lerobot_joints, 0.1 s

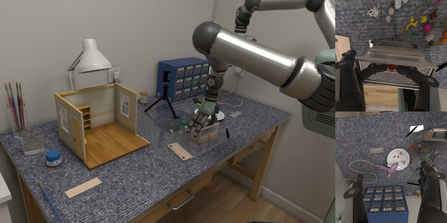R joints 141 15 -131 85 -72 50 60, 565 -146 336, 0 0 -100, 0 100 0, 126, tips 0 -75 145, 23 74 147, 0 74 147, -23 74 147. L joints 110 27 -122 111 -67 8 -106, 483 155 60, 0 7 -100, -11 -99 -7, 18, tips 0 20 129, 23 -83 143, 0 -15 131, -23 -82 143. Torso joints 628. Camera -62 988 573, 63 -66 -41, -70 -71 8
{"right_j1.pos": 141.1, "right_j2.pos": 15.2, "right_j3.pos": -130.9, "right_j4.pos": 85.4, "right_j5.pos": -72.0, "right_j6.pos": 50.1, "right_j7.pos": 60.1, "right_grip.pos": 100, "right_thumb_x.pos": 0.0, "right_thumb_y.pos": -75.3, "right_thumb_z.pos": 145.1, "right_index_x.pos": 23.0, "right_index_y.pos": 73.6, "right_index_z.pos": 146.7, "right_middle_x.pos": 0.0, "right_middle_y.pos": 73.6, "right_middle_z.pos": 146.7, "right_ring_x.pos": -23.0, "right_ring_y.pos": 73.6, "right_ring_z.pos": 146.7, "left_j1.pos": 110.0, "left_j2.pos": 27.1, "left_j3.pos": -122.1, "left_j4.pos": 110.8, "left_j5.pos": -66.7, "left_j6.pos": 7.9, "left_j7.pos": -105.8, "left_grip.pos": 14, "left_thumb_x.pos": 0.0, "left_thumb_y.pos": 20.0, "left_thumb_z.pos": 128.9, "left_index_x.pos": 23.0, "left_index_y.pos": -82.8, "left_index_z.pos": 142.8, "left_middle_x.pos": 0.0, "left_middle_y.pos": -15.3, "left_middle_z.pos": 130.8, "left_ring_x.pos": -23.0, "left_ring_y.pos": -82.3, "left_ring_z.pos": 142.9, "t1.pos": 628.2}

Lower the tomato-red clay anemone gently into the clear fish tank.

{"right_j1.pos": 141.0, "right_j2.pos": 15.1, "right_j3.pos": -130.9, "right_j4.pos": 85.4, "right_j5.pos": -72.0, "right_j6.pos": 50.1, "right_j7.pos": 60.1, "right_grip.pos": 100, "right_thumb_x.pos": 0.0, "right_thumb_y.pos": -75.3, "right_thumb_z.pos": 145.1, "right_index_x.pos": 23.0, "right_index_y.pos": 73.6, "right_index_z.pos": 146.8, "right_middle_x.pos": 0.0, "right_middle_y.pos": 73.6, "right_middle_z.pos": 146.8, "right_ring_x.pos": -23.0, "right_ring_y.pos": 73.6, "right_ring_z.pos": 146.8, "left_j1.pos": 110.0, "left_j2.pos": 27.3, "left_j3.pos": -122.2, "left_j4.pos": 110.9, "left_j5.pos": -66.6, "left_j6.pos": 7.9, "left_j7.pos": -106.3, "left_grip.pos": 15, "left_thumb_x.pos": 0.0, "left_thumb_y.pos": 21.1, "left_thumb_z.pos": 128.9, "left_index_x.pos": 23.0, "left_index_y.pos": -82.5, "left_index_z.pos": 143.0, "left_middle_x.pos": 0.0, "left_middle_y.pos": -16.3, "left_middle_z.pos": 130.6, "left_ring_x.pos": -23.0, "left_ring_y.pos": -82.5, "left_ring_z.pos": 142.8, "t1.pos": 628.2}
